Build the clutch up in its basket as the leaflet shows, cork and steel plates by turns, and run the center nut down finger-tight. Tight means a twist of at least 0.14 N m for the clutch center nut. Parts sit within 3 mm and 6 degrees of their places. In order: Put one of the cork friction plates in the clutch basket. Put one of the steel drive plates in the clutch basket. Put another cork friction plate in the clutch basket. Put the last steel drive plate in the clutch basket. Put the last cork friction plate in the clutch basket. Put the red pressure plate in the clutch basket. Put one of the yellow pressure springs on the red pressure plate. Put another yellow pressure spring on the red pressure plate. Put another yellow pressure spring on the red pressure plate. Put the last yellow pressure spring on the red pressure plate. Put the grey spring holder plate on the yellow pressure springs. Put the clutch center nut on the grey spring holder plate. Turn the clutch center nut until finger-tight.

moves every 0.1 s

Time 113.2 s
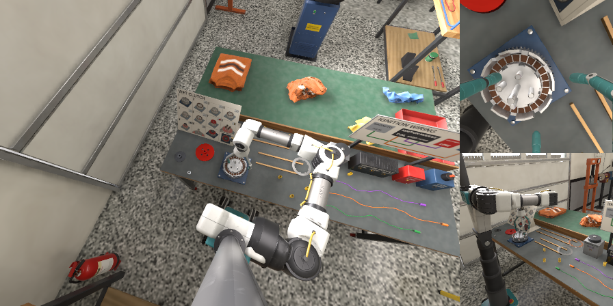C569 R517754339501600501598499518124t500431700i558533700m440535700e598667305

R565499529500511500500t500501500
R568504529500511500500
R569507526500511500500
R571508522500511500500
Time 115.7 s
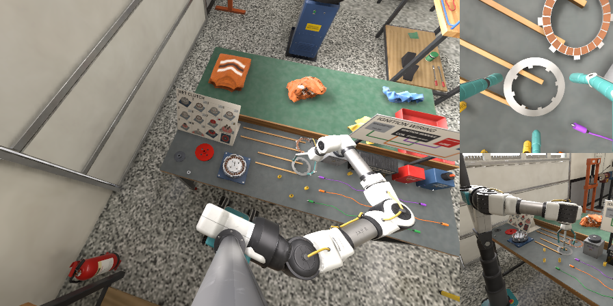C569 R616765335500600500594500467122t500432700i558533700m442534699e638667253

R501508500498500504500t500507500i490495500m510494500
R501516500498500506500t500501500i498500500m502499500
R501521500497500507500t500505500i493497500m507496500
R500524499497500507500t500499500i503502500m497502500
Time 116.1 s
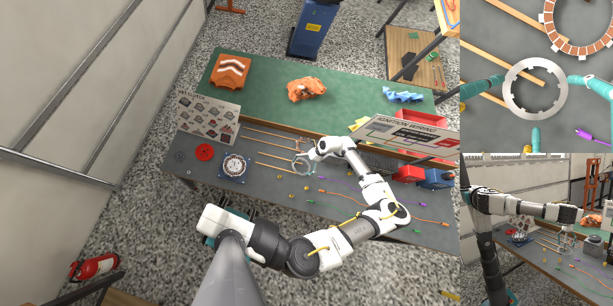C569 R616770335494600498594505467110t500437700i552531700m448530699e637669254

R500522499498500507500
R499518499
R498513499
R498509499500500501500
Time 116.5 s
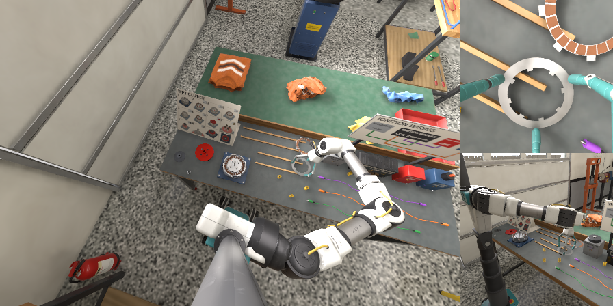C569 R616776335489599496594509467115t500436700i555532700m445532699e636673255

R498507499
R498505499
hold
Ri501499500
hold
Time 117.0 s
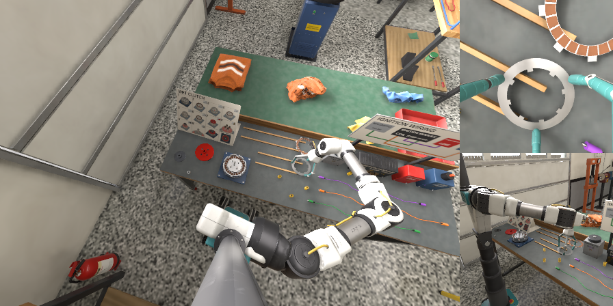C569 R616776336489599496594509467116t500436700i555533699m444532699e636674256

hold
Rt500505500i496497500m505497501
hold
Rt500505500i495497500
Rt500505500i495496500
Rt500505500
Rt500506500i495496501m501499500
Rt500501500i494496501
hold
Rt500502501i498498501m502498501
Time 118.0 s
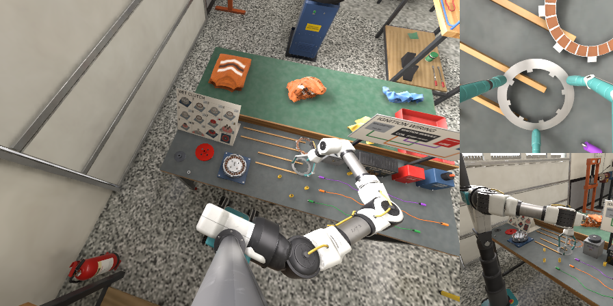C569 R616776336489599496594509467112t500439699i552531699m444532699e636674256

Rt500514500i484490500m517490501
Rt500526498i470482497m531482498
Rt500533496i460476494m540477495
hold
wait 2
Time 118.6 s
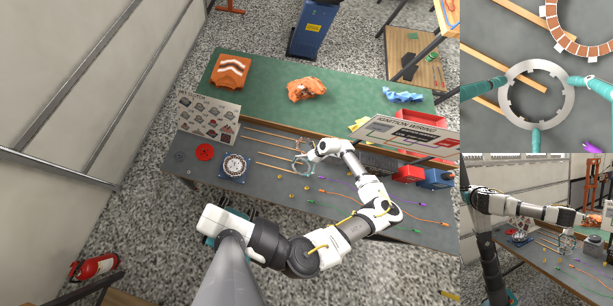C569 R616776336489599496594509467110t500440699i552532699m445532699e636674256

R499498498t500530497i463477495m536479496
R497492498t500528498i466478496m534480497
R492484498t500526498i467479496m532481497
R484476498i468480497m531481498e503488498
R470471499t500525499i469481497m530482498
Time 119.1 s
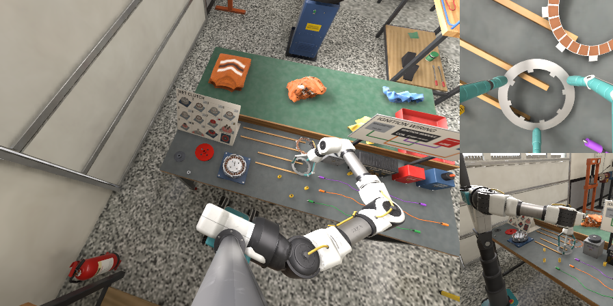C569 R614774335489599496594509467110t500441699i553532699m446532699e636672255

R457470499500499499500t500524499i470481497m529482498
R444471498500498499500
R435472498500498498500
R429473497501498498500
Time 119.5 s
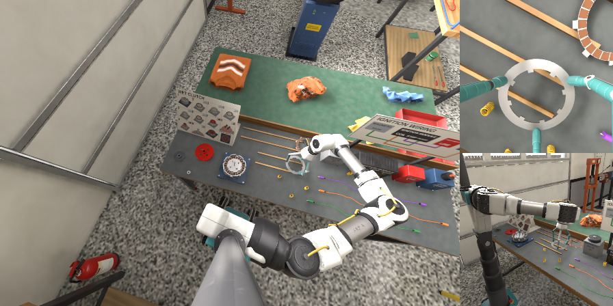C569 R600765335490599496594508468110t500441699i552532699m446532699e636669257

R426475497
R425477497501498499500t500523498i471481497m528483498
R425477497500498499500e485493533
R425478498500498499500
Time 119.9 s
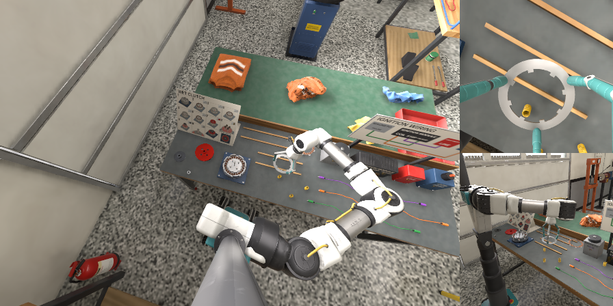C569 R578758335492600497595507470110t500441699i553532699m446533699e633667265

R424478497500498498500t500522499
R424478497
R424478497501498498500
R425478497
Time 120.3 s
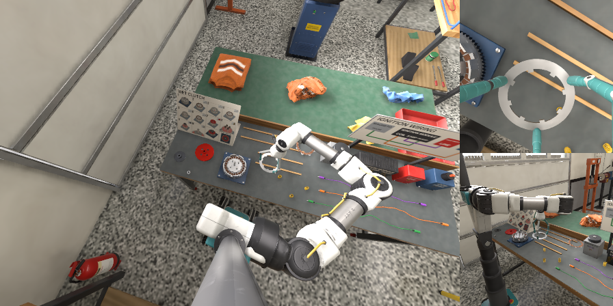C569 R556752334494600497596505472110t500441699i553532699m446533699e626665278

R425478497501498499500
R425478497501498499500
R425479497501498498500e454491546
R424483497501498498500e449490546
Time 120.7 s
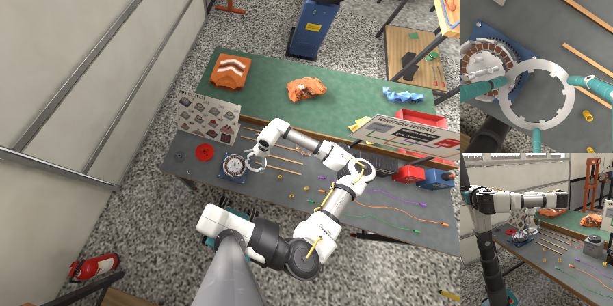C569 R534746333496600498596504474110t500441699i553532699m446533699e614663292

R425490497501498498500e447495543
R430505497501498498500e446504538
R439520497501498499500
R455531497501498499500
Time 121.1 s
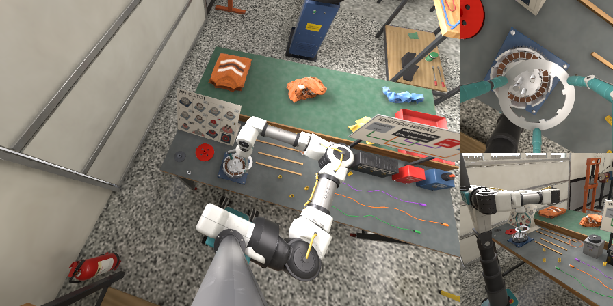C569 R514745333498600499597501476110t500441699i553532699m446533699e598663305

R471535498501498499500
R485531498
R493524498
R497514499
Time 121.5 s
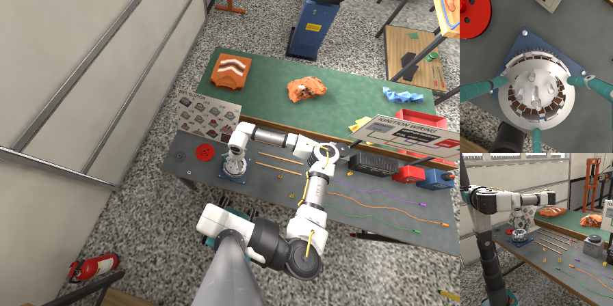C569 R507755332499600499597501477110t500441699i553532699m446533699e592668308

R498507499
hold
hold
hold
R497500501500500499500
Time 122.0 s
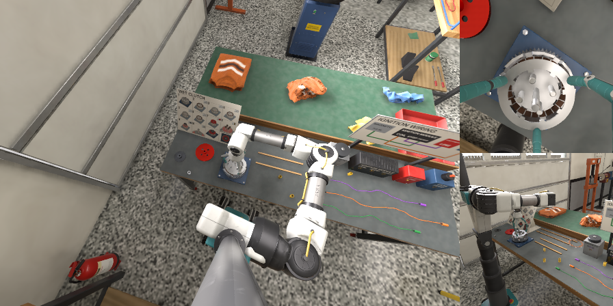C569 R507757332499600500597501477110t500441699i553532699m446533699e591669308

R496502502500500498500
R496504502
R497506501500500498500
R498509500
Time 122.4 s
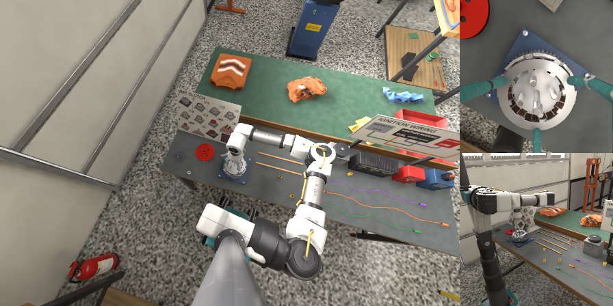C569 R506758333500600499597499477110t500441699i553532699m446533699e590670309

R499510500
R499510500
R499508500
hold
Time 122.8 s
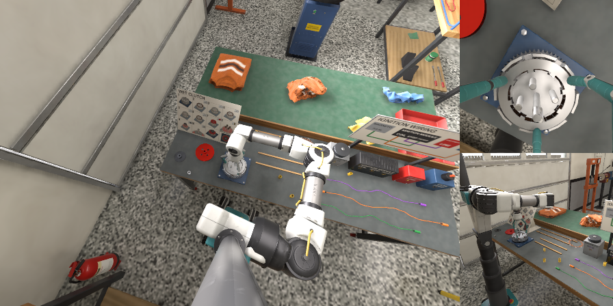C569 R506762333501600499597499477110t500441699i553532699m446533699e589671309

hold
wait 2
Ri472482498
Rt500515500i479486499m521487500
Rt500503501i493494501m508494501
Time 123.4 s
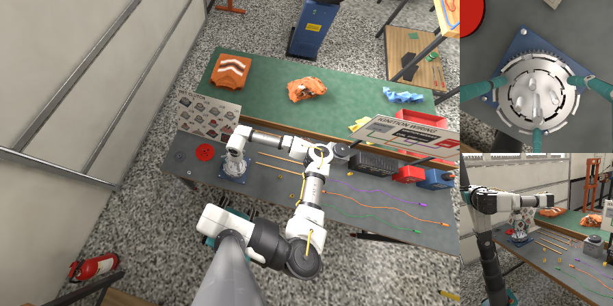C569 R506763333501600499597499477110t500441699i553532699m446533699e589672309

Rt500495500i502500500m499499500
Rt500495500i504501500m498500500
Rt500495500i504502500m497502500
Rm498501500
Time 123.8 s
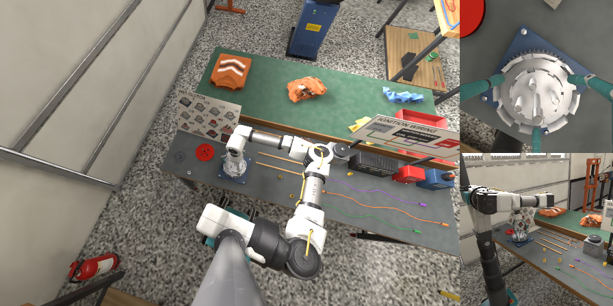C569 R506762333501600499597499477116t500435699i555532700m444532700e589672309

hold
hold
Rt500501500i502502500
Ri503502500
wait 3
Ri504502500
R499500500
hold
Ri504503499
Ri505503499
hold
hold
R502496501t500497500i508505500m497502500
R506492503i509505500
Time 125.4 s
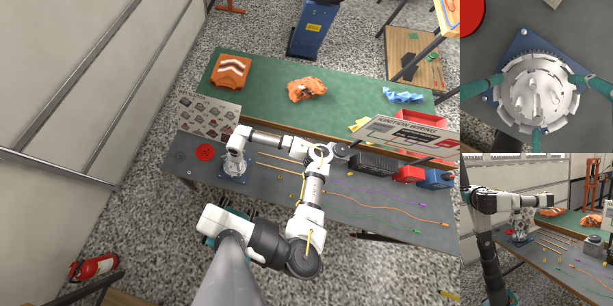C569 R507762333501600499597499477116t500435699i555532699m444532700e589672309

R516489509500501500500t500498500
R527489515500503500500i509506499
R539491521500504500500i499500500
R548493526501504500500i496497500
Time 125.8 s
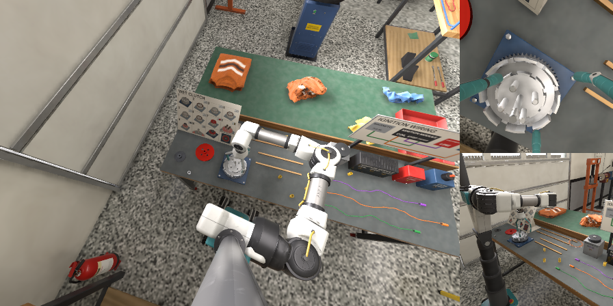C569 R513760337501600499597499475126t500433699i563537699m442534700e594670307

R556496530501504500500i495497500
R561499533500505500500i497498500
R564501534500505500500
R565502534500505500500
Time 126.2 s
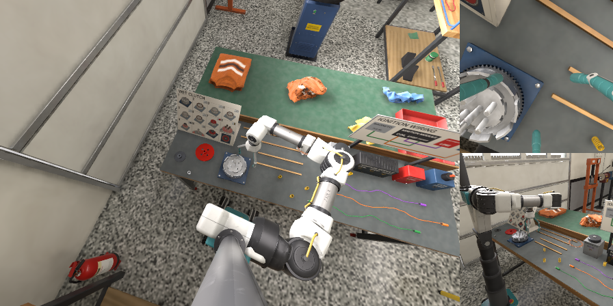C569 R533759348501600500595499470122t500433699i559534699m442534700e604668301

R566503532501504500500
R567503529501505500500
R568503527500505500500
R569503525500505500500
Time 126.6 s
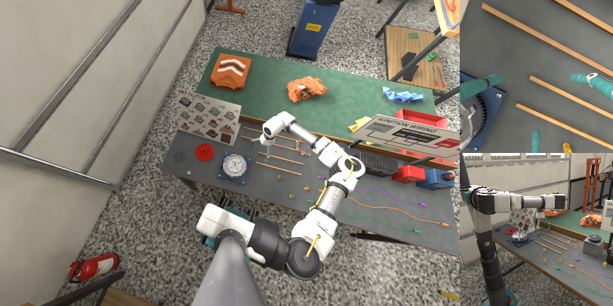C569 R554760357500600500594500466122t500433699i559534699m442534700e612668294

R570502523500504500500
R570502521501504500500
R571502518501504499500
R571502516501505499500
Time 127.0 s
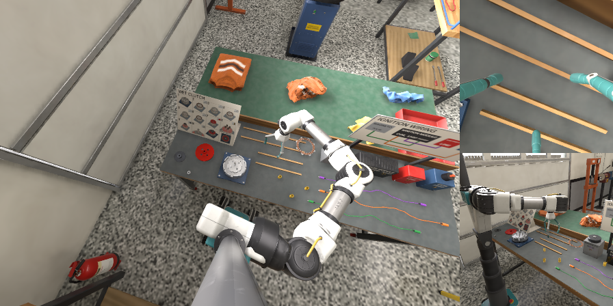C569 R575761363500600500592500461122t500433699i559534699m442534700e617668289

R572503515501505499500
R572502514501505500500
R572502512500505500500
R573502511500504500500
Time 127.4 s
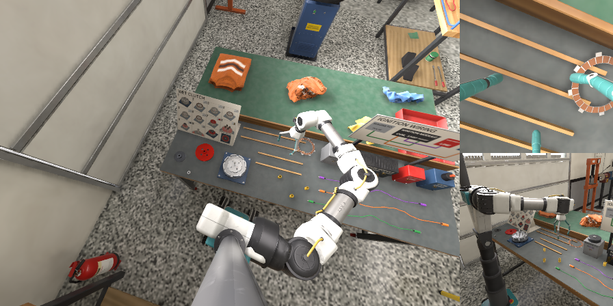C569 R597763368500600500590500457122t500433699i559534699m442534700e621669284

R572503509500504499500
R570503508501504499500
R563502506501505499500
R555501505501505499500
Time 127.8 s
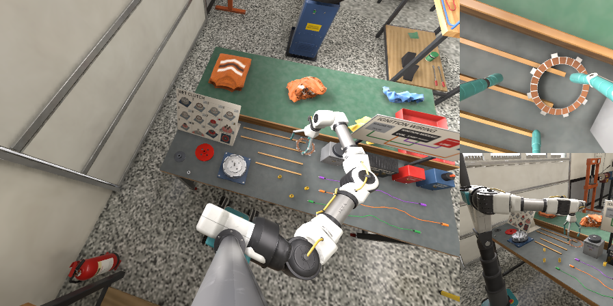C569 R618764370500600500588500453122t500433699i559534699m442534700e621670283

R542500504
R531500503
R518499502
hold
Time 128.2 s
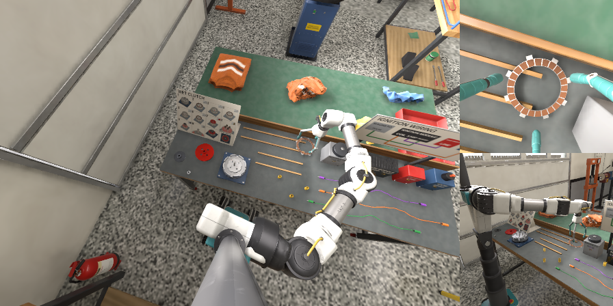C569 R628764372500600500587500451122t500433699i559534699m442534700e620671284

hold
R499498499500500500500
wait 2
R499503499500500502500m501500500
R500508499500500504500
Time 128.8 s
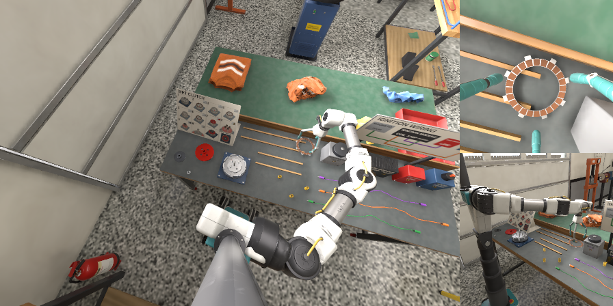C569 R628764372500600500587501451122t500433699i559534699m442534700e620671284

R500516499499500506500
R500522499499500506500
R499524499499500506500
R498523499499500506500
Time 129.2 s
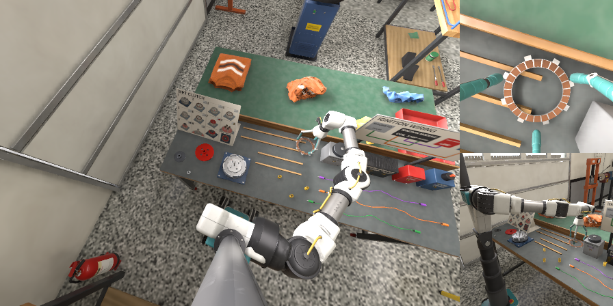C569 R628770372493600499587506451122t500433699i559534699m442534700e617675286

R498518499
R498512499
R498508499
R498505499
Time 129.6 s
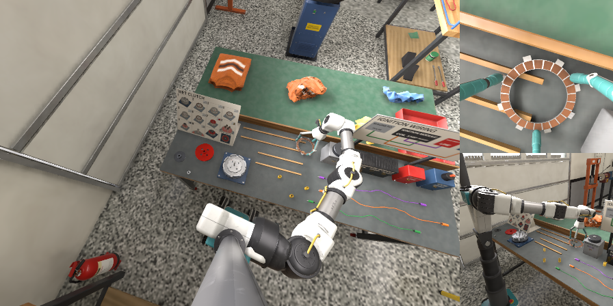C569 R628775372489599498587508451122t500433699i559534699m442534700e614679288

hold
hold
Rt500501500i499500500m500499500
hold
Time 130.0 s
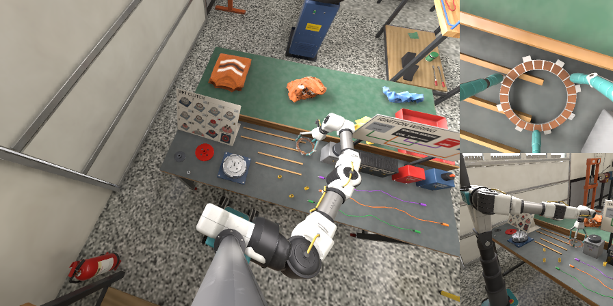C569 R628776372489599498587509451122t500433699i558534699m442534699e613679289

hold
R497502499500500501500
R497503499499500502500i499499500
Rt500501501
Ri499499501
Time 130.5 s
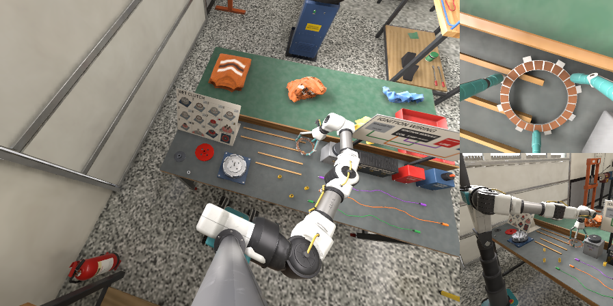C569 R628776372488599498586510451122t500433700i559534699m441534699e612680291

hold
Ri498498501m501498501
Ri497498501
Rt500503500i494496501m506496501
Rt500507500i489494501m511493501
hold
Rt500506500m510494500
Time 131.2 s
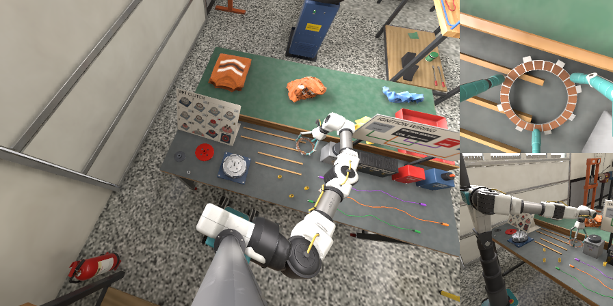C569 R628776372487599498586510451119t500436700i559534700m443533699e611680291

Rt500506500
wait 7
R498501498
R498500498
Ri489494500m511494501
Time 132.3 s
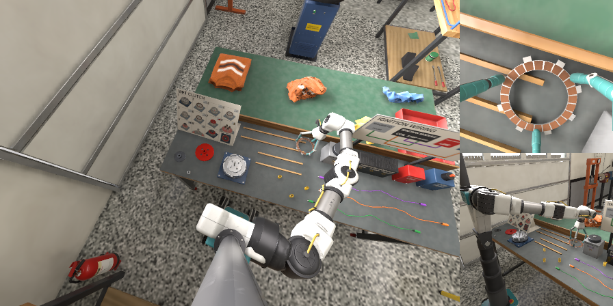C569 R628776372488599498586510451119t500436699i559534700m443533699e612680291

Rt500508501i487493501m512493501
R498500498i486492501m514492501
Rt500510500i485491500m516491500
Rt500511500i483490500m517490500
Rt500513500i483490501m519489500
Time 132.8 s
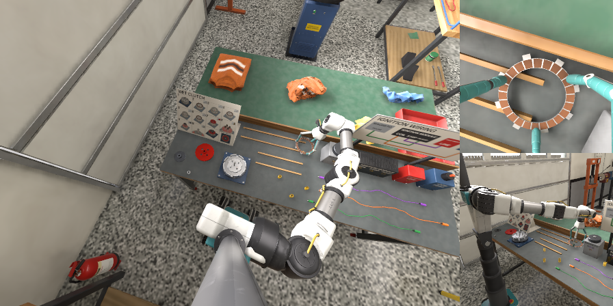C569 R628776372488599498586510451101t500444700i551528699m450528699e612680291

R498502498t500506500i487494500m514493500
R497503498t500504500i485494500m516492500
R498499499500500500500t500504500i484494500m517492500
Rt500504499i482493499m519491499
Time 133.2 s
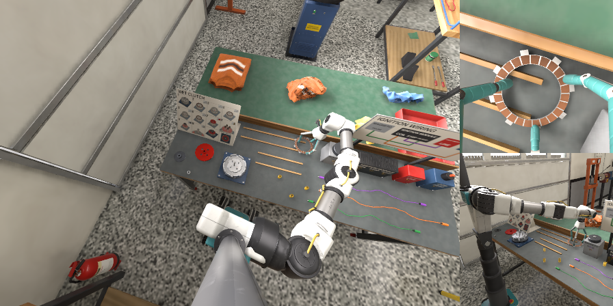C569 R629776372488599497586509451096t500451700i551525700m450526700e612680291

Rt500504499i480493499m520491499
Rt500504500i479492499m522491499
Rt500503500i478492499m524490498
Rt500504500i476491498m525489498
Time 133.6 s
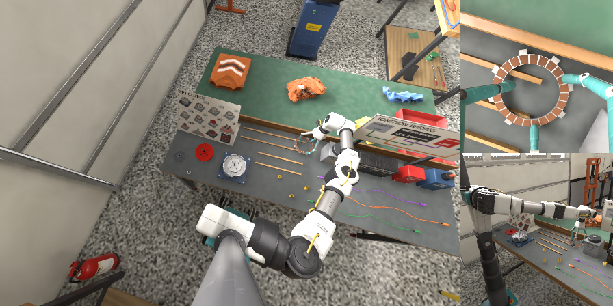C569 R629776372488599497587509451091t500456699i551523700m450525700e612680291

Rt500504499i474491498m527488497
Rt500504499i473491497m528488497
Rt500504499i471490497m530487496
Rt500503500i470490497m531486496
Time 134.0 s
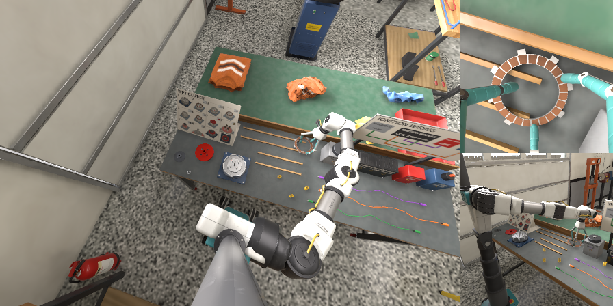C569 R629776372488599497587509451087t500461698i551522700m450525700e611680291

Rt500503500i468489497m533485496
Rt500528493i464482489m536481489
Rt500532493i472484490m527485491
Rt500495503i507504505m491505506
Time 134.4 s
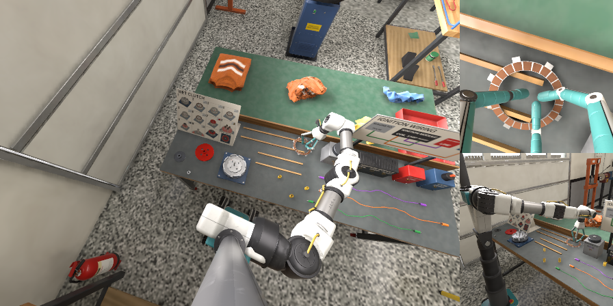C569 R628776372488599497587509451002t500487693i505502691m496501690e612680290

Rt500484507i512508509m486509510
Rt500491505i507505507m493506507
Rt500503501m503499501
Rt500505500i495498500m505497500
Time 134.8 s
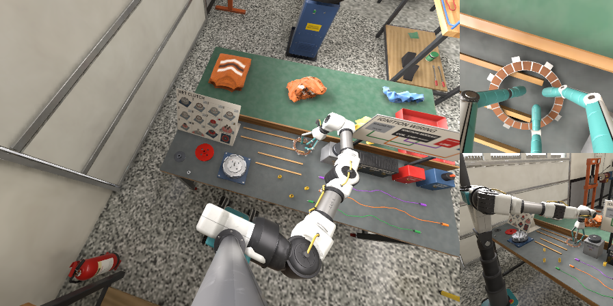C569 R628776372488599498586509451026t500475700i515508700m486508700e612680290

Rt500505500i495497500m504497500
Rt500505500i495497500m504497500
Rt500505500i495497500m505497500
Rt500505500i495497500m505498500
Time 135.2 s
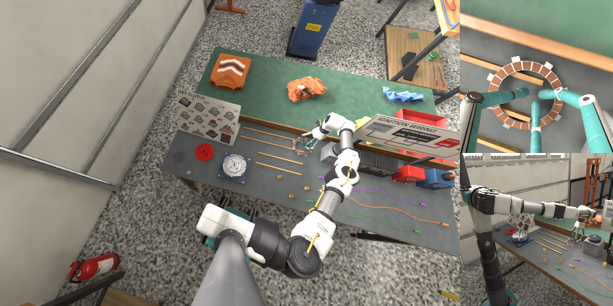C569 R628776372488599498586509451013t500481700i509505700m491505700e612680290

Rt500505500i495497500m505498500
Rt500505500i495497500m505497500
Rt500505500
R498497499t500503500i504503499m496503499
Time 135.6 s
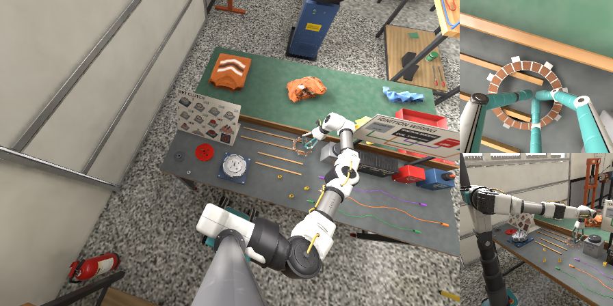C569 R628776372488599498586509451003t500488700i505501701m495502700e612680290

R498493499t500496500i509507499m491506499
R498488498t500489500i514509499m486509499
R498482498500501498500t500484500i516509500m485509500
R496479498501502497500t500483500i515509500m485509500
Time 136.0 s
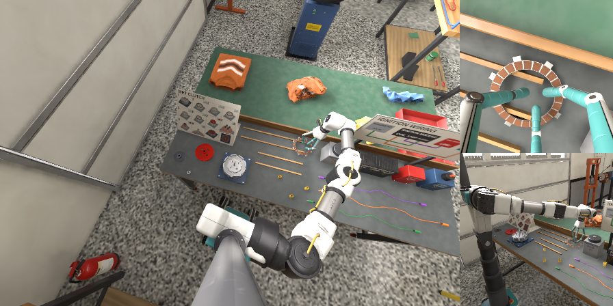C569 R628774372488599498586509450031t500478700i519511699m481511699e613678289

R493477498501502495500t500483500i515509500m485509500
R490479498501502495500t500484500i515509500m485509500
R488481498501503494500t500484500i515509500m485509500
R486484498501503495500t500483500i515509500m485509500
